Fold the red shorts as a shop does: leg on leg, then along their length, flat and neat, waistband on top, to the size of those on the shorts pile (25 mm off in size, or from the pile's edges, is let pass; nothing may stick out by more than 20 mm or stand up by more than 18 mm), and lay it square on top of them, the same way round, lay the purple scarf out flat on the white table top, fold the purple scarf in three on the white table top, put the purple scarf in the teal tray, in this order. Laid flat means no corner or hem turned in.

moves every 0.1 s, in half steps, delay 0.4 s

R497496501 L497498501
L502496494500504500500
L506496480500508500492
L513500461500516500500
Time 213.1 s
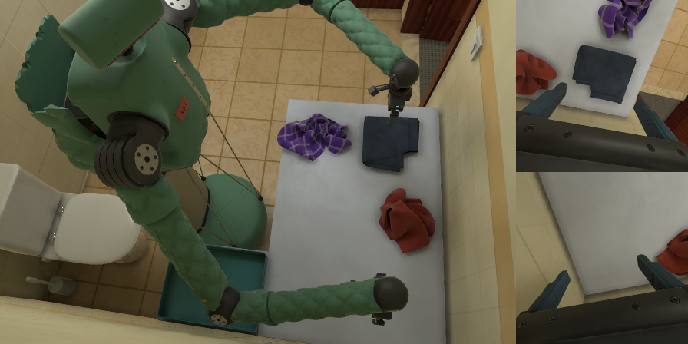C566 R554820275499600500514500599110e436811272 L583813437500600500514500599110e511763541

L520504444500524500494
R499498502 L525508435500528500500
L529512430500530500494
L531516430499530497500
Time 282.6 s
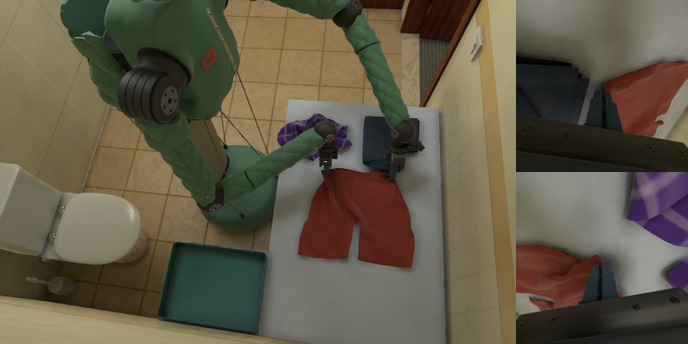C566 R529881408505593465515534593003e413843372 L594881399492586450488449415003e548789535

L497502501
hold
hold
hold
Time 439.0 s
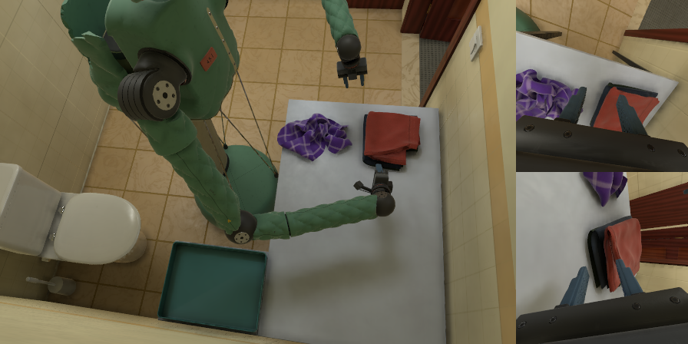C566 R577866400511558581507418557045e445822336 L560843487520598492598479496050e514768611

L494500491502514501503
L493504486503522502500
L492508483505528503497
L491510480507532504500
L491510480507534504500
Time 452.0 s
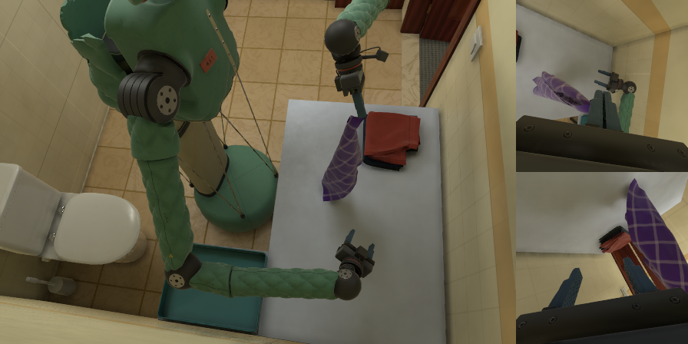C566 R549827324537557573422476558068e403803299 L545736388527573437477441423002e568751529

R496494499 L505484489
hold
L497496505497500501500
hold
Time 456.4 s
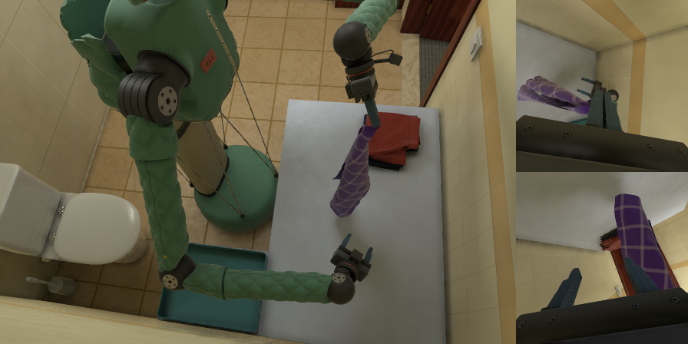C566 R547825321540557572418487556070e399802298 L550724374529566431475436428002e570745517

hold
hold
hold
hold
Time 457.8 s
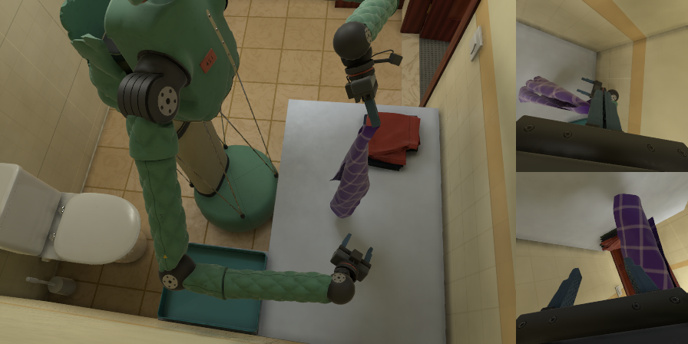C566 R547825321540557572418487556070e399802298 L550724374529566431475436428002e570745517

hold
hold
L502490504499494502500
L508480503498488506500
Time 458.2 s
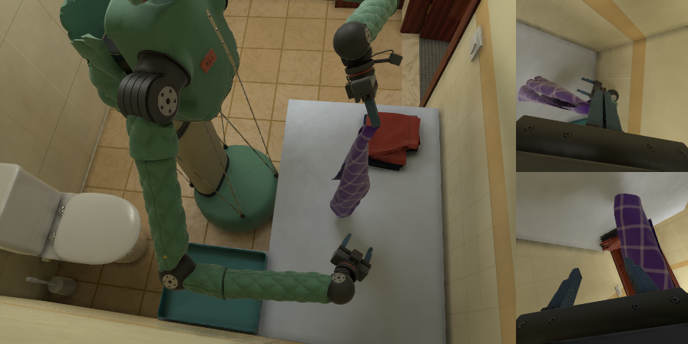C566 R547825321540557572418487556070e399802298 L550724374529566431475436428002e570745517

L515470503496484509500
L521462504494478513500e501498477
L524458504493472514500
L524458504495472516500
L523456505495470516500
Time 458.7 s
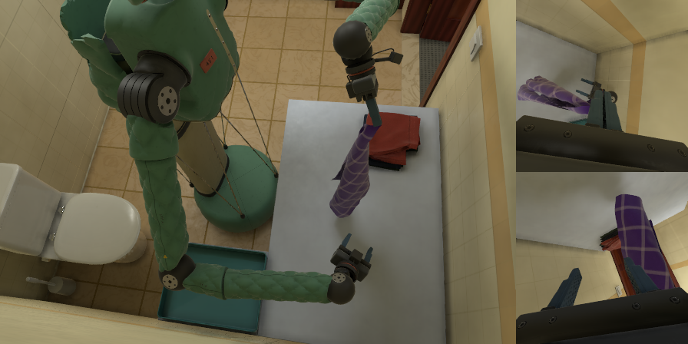C566 R547825321540557572418487556070e399802298 L551723374531567432479435427002e571744516

L523460505494470517500
L523462505494470517500
L523462505495472516500
L523462505495472516500
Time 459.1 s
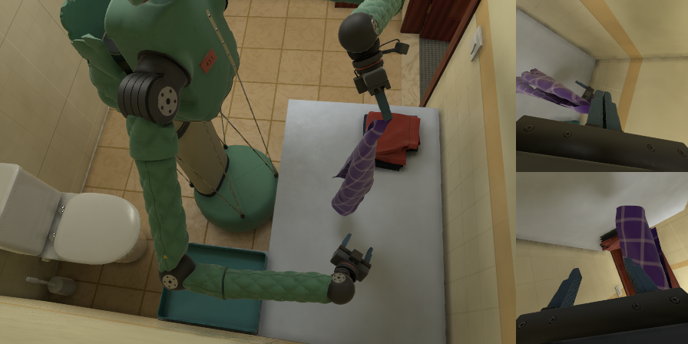C566 R547825321540557572418487556070e399802298 L556715374536567435500431428002e571742511

L523464505493470514500
L523466505493470514500
L520466506491470513500
L520466506490470512500
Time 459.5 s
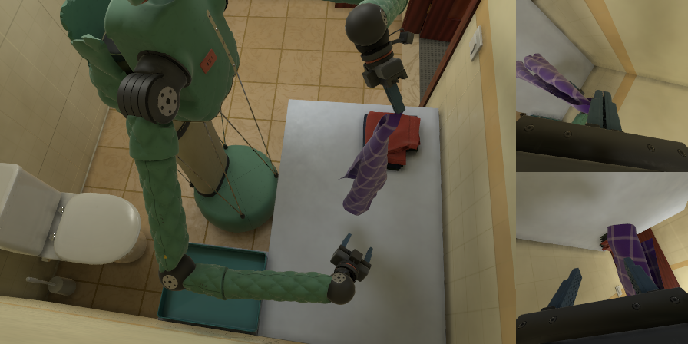C566 R547825321540557572418487556070e399802298 L562707374540570441524429433002e572738506

L520468506490470512500e503476485
L520470506490470512500e506456499
L520470506489470510500e507444507
L521470509489470510500e506448506
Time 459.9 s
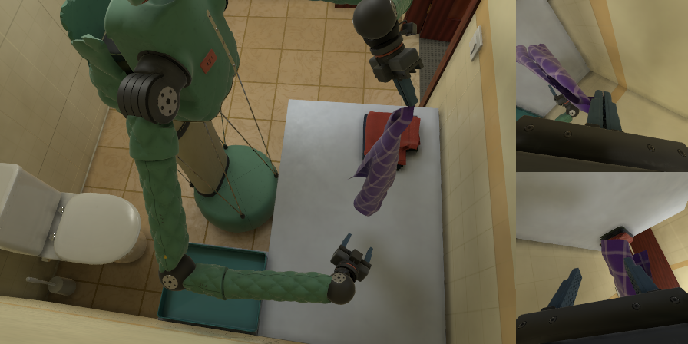C566 R547825321540557572418487556070e399802298 L567700375545572446545430445002e572734501

L521472509490470512500e503462499
L519472508490470512500e502462497
L517478506491470511500e502456501
L516476508489472510500e503448507
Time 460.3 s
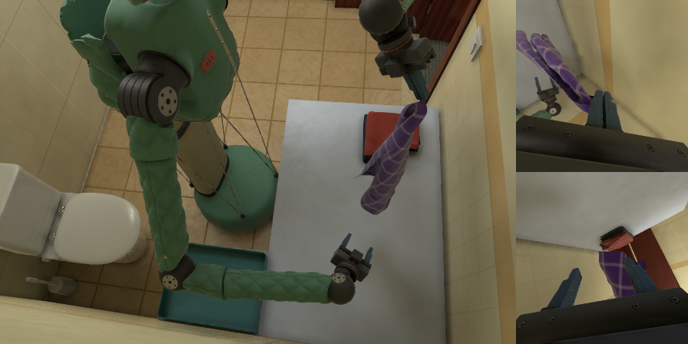C566 R547825321540557572418487556070e399802298 L572694375550572452562431462002e573725501

L513478509489474510500e502450508
L511484509492480509500e499462504
L506488509494486506500e499472502
L503494507
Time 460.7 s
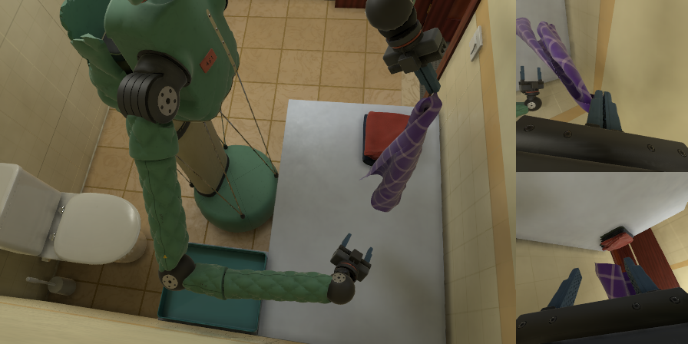C566 R547825321540557572418487556070e399802298 L576689376554573458574435483002e574715502

L499494504499498502500
R499496502
hold
L498498503
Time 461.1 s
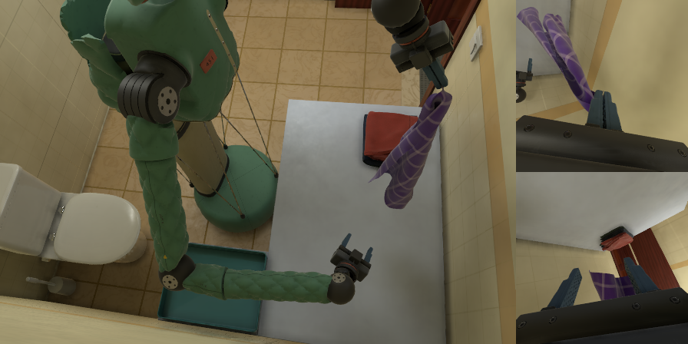C566 R547825321540557572418487556070e399802298 L579687377556574463579439498002e574705505

hold
hold
hold
hold
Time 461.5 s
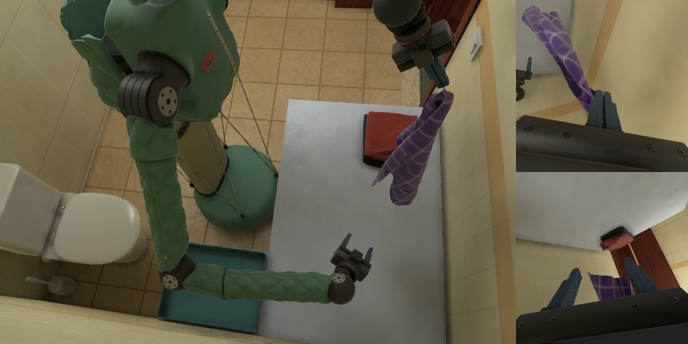C566 R547825321540557572418487556070e399802298 L580686377556574463580439499002e574705505

hold
hold
hold
hold
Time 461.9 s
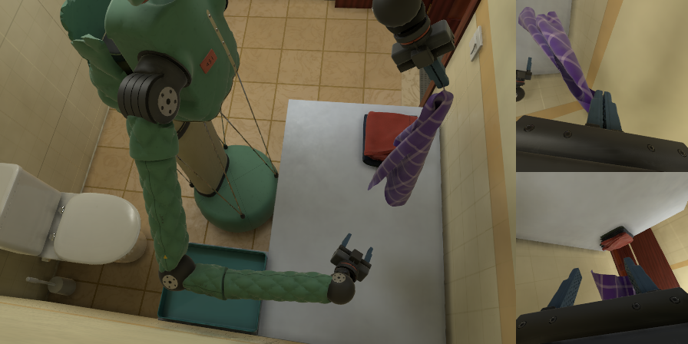C566 R547825321540557572418487556070e399802298 L580686377556574463580439499002e574705505

hold
hold
hold
hold
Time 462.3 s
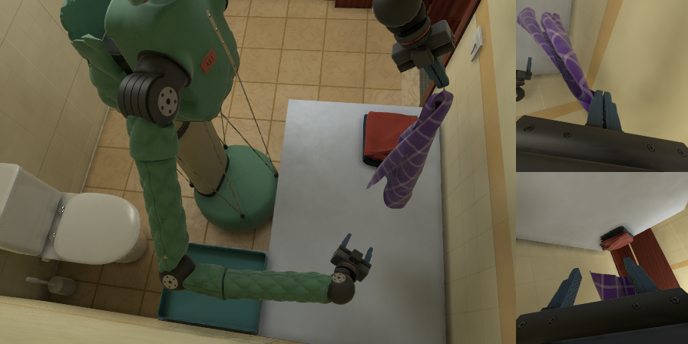C566 R547825321540557572418487556070e399802298 L580686377556574463580439499002e574705505

hold
hold
hold
hold
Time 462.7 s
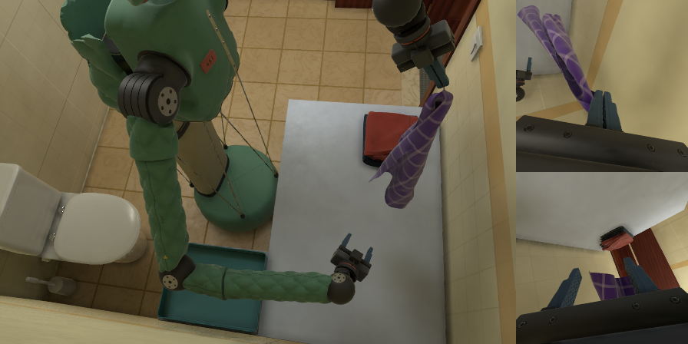C566 R547825321540557572418487556070e399802298 L580686377556574463580439499002e574705505

hold
hold
hold
hold
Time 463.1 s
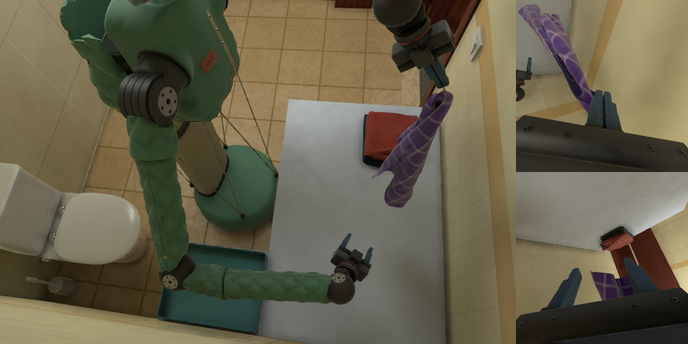C566 R547825321540557572418487556070e399802298 L580686377556574463580439499002e574705505

hold
hold
hold
hold
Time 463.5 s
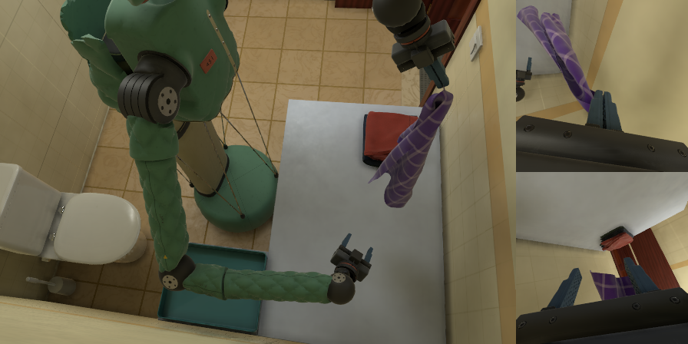C566 R547825321540557572418487556070e399802298 L580686377556574463580439499002e574705505

hold
hold
hold
hold
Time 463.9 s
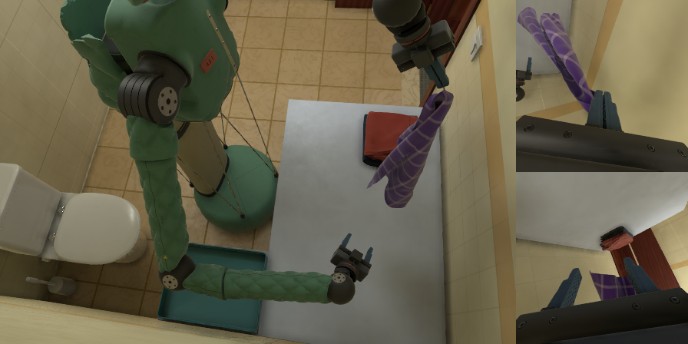C566 R547825321540557572418487556070e399802298 L580686377556574463580439499002e574705505

hold
hold
hold
hold
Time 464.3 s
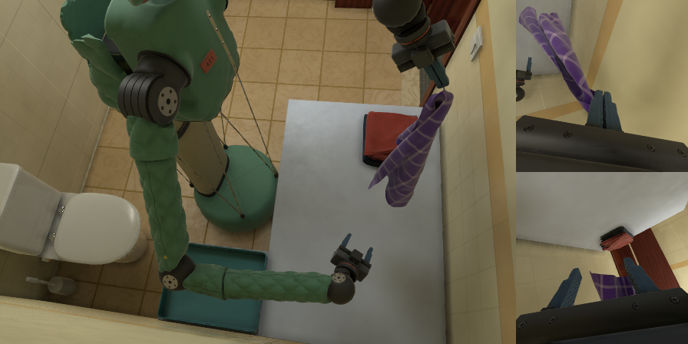C566 R547825321540557572418487556070e399802298 L580686377556574463580439499002e574705505

hold
hold
hold
hold
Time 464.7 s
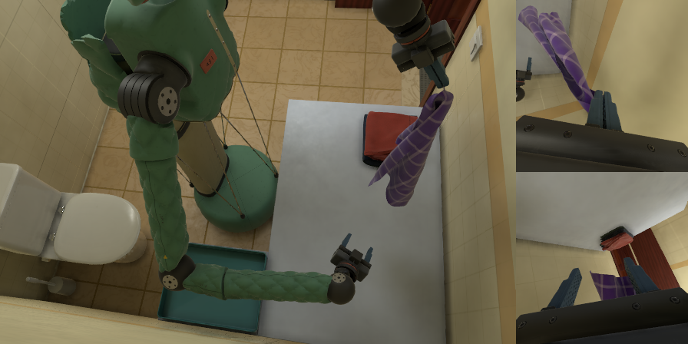C566 R547825321540557572418487556070e399802298 L580686377556574463580439499002e574705505

hold
hold
hold
hold
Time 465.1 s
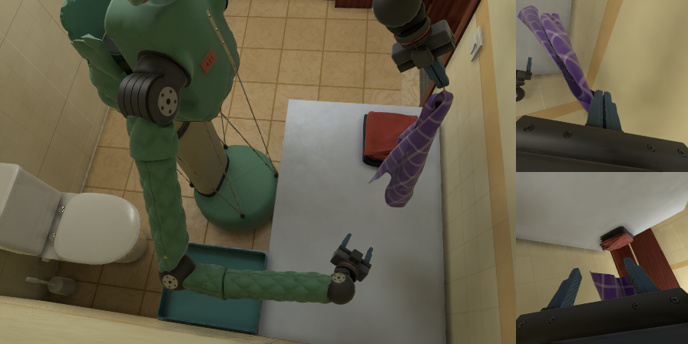C566 R547825321540557572418487556070e399802298 L580686377556574463580439499002e574705505

hold
hold
R486480522500496493507
R472462539503490485513
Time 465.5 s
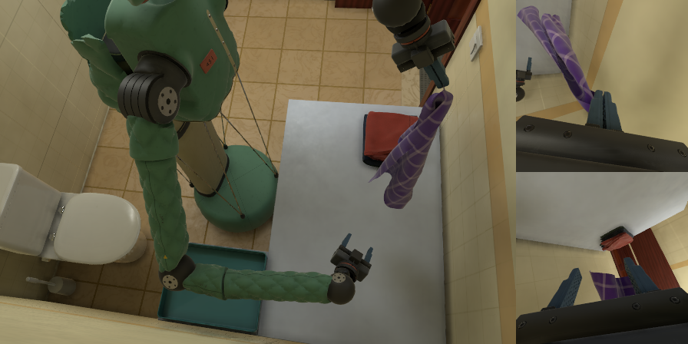C566 R547825321540557572418487556070e399802298 L580686377556574463580439499002e574705505

R465454546504488483500
R467452547503488485507
R468454546503488485500
R472460544503488485500
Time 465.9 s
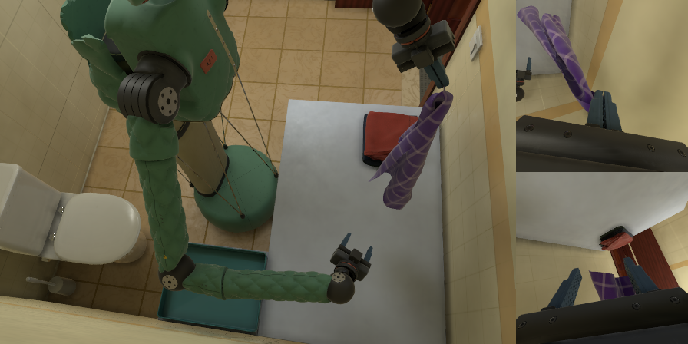C566 R546823323540556573417488555070e398802298 L580686377556574463580439499002e574705505

R483476527502492489500
hold
hold
R498498503
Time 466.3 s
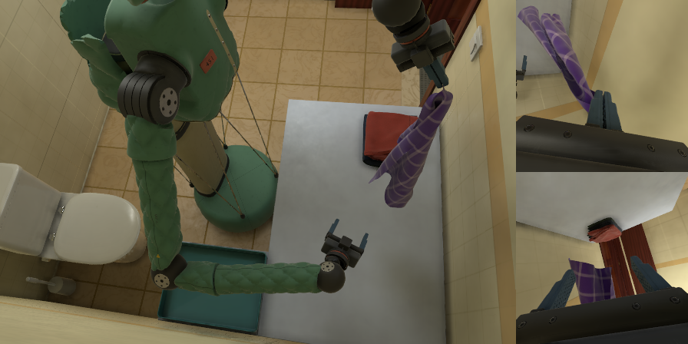C566 R539814332540550577412497547090e392803299 L579686377556574463580439499002e574705505

hold
hold
hold
R497496505
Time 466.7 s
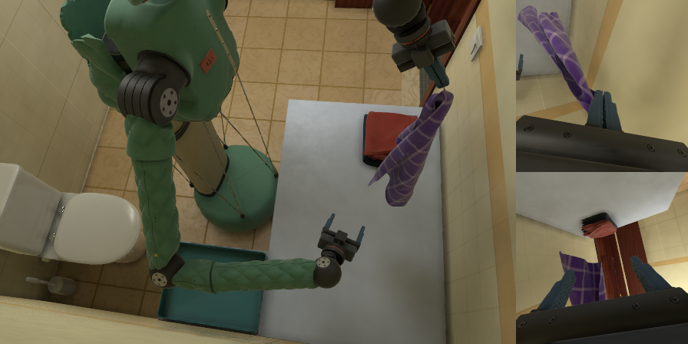C566 R537811335540547579410501544090e390804300 L580686377556574463580439499002e574705505

hold
hold
hold
hold
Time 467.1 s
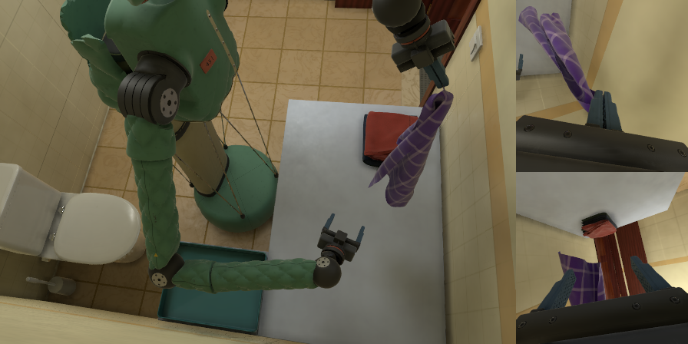C566 R537811335539547579410501544090e390804300 L579686377556574463580439499002e574705505

hold
hold
hold
hold
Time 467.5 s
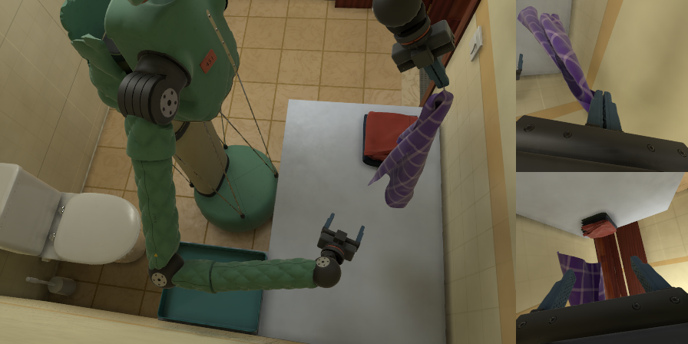C566 R537811335539547579410501544090e390804300 L580686377556574463580439499002e574705505

hold
hold
hold
R504494512500502500497
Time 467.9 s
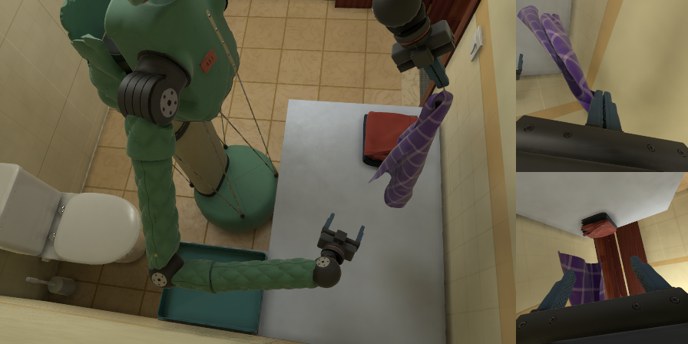C566 R537811335539547579410501544090e390804300 L580686377556574463580439499002e574705505

R510494521501502498490
R514492533503504499500e524510511
R519488544503506499493
R524488551504508498500
R527490551504508498492
R527488551504508498500
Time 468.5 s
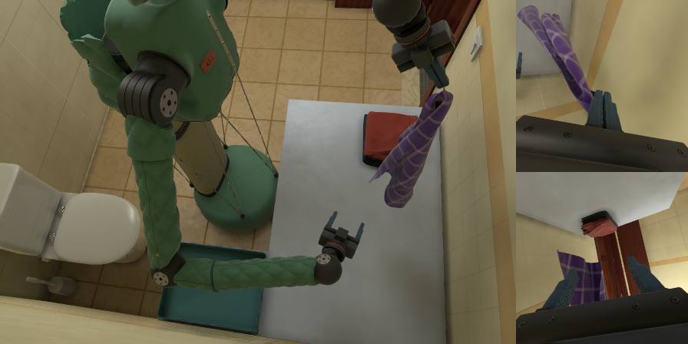C566 R539811338540546579411501545080e391805301 L580686377556574463580439499002e574705505

R528488552504508498493
R527490551504508498500
R523490546503508499497
R516492537501506498500
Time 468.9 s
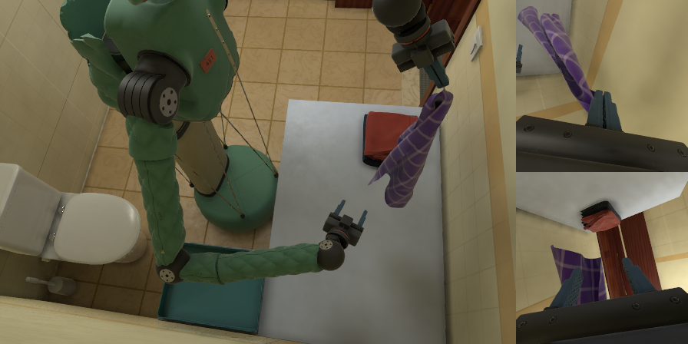C566 R544809348545544578413500550065e394808304 L580686377556574463580439499002e574705505

R511492527501504498500
hold
R500496507
hold
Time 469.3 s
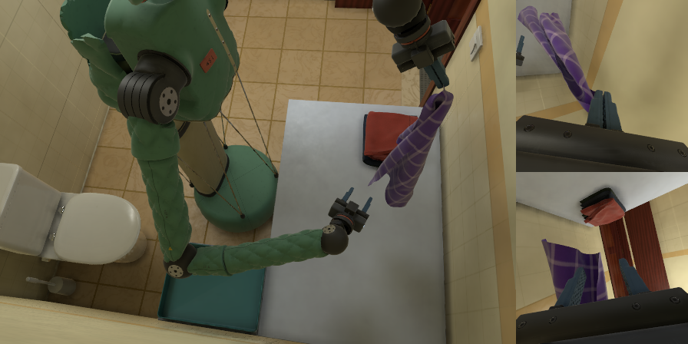C566 R550808358550541576416500555055e398812308 L580686377556574463580439499002e574705505

hold
hold
hold
hold
hold
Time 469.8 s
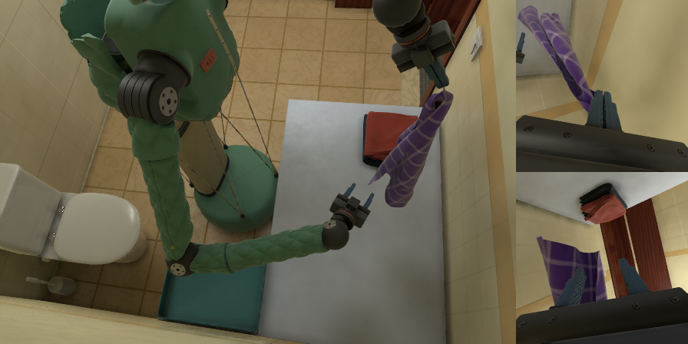C566 R551807360551541576417500556055e400814310 L580686377556574463580439499002e574705505

hold
R502502508
R507506514
R512510522
R517512528
R520514532
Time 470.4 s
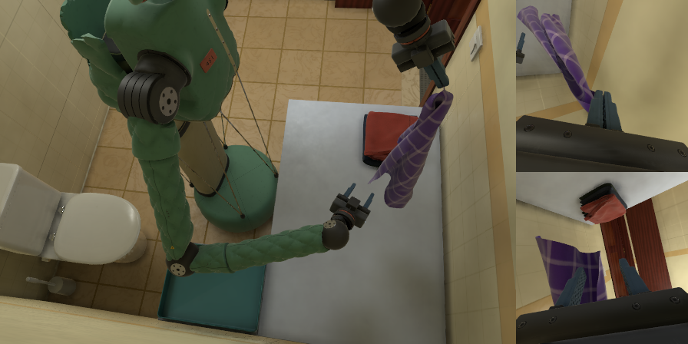C566 R551807360551541576417500556055e400814310 L580686377556574463580439499002e574705505

R519514534
R519514534
R517514533
R513512528
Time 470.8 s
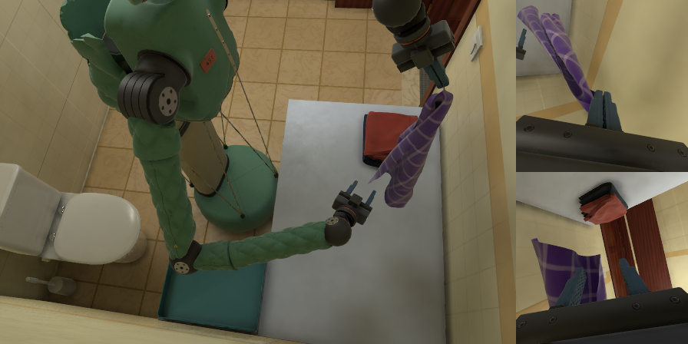C566 R554810364551541576417500556055e403815312 L580686377556574463580439499002e574705505

R508506517
R503502509
hold
hold
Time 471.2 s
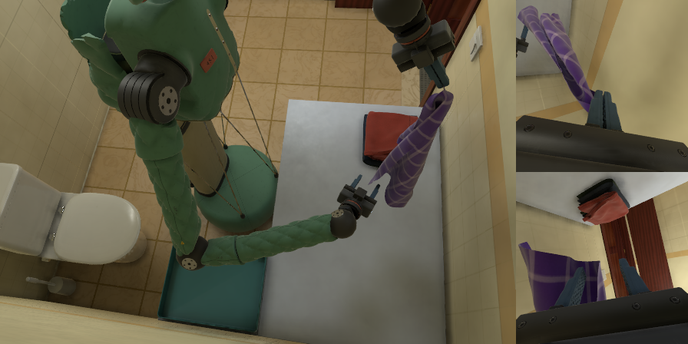C566 R558814371551541576417500556055e407818316 L580686377556574463580439499002e574705505

hold
R498496503500500500460
R498496503500500500460
R498496503500500500460
